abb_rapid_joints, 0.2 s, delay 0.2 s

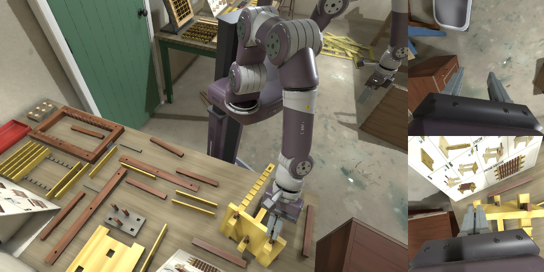R joints 26 1 68 83 -85 14 -46, 411 -421 222, 28 -41 -87, -95 -24 -19, 7. L joints 27 9 27 115 0 28 -27, 335 330 272, 0 0 -100, 1 100 0, 54. Torso joints 832. Base. Camera 418 -701 845, -49 45 -75, 66 75 2
T_ROB_R: MoveAbsJ [26.0,0.6,68.1,83.4,-85.1,14.4,-45.8], vmax, fine, tool0;
T_ROB_R: g_MoveTo 6.8;
T_ROB_L: MoveAbsJ [27.2,9.5,27.2,115.2,-0.1,27.8,-27.4], vmax, fine, tool0;
T_ROB_L: g_MoveTo 54.1;
Set_torso [831.5];
Set_base [0.0,0.0,0.0];

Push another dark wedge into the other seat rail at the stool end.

T_ROB_R: MoveAbsJ [24.7,7.0,60.3,86.1,-80.3,17.2,-50.1], vmax, fine, tool0;
T_ROB_R: g_MoveTo 0.0;
Set_base [0.1,-0.1,0.0];
